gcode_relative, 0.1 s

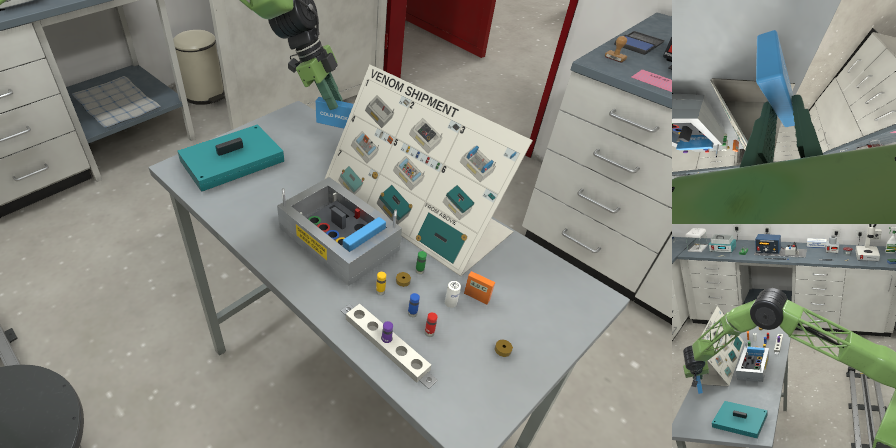R 1083 216 127, 34 -29 -89, 65 76 0, 21. Base. Camera 721 -900 818, 22 70 -68, 95 -31 -1

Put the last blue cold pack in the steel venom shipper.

G91 G1 X0.1 Y0.0 Z1.8 A0.0 B0.0 C0.0 S0.4
